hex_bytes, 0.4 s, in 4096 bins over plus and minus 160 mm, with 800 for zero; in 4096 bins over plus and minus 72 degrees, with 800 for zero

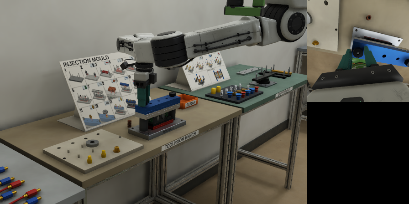R -29 432 1396, 0 100 0, 31 0 95, 38. Base. Camera 570, 1 30 96, 100 -2 0

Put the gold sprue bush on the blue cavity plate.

7FD7D866E7FF7FF7E498F800800800
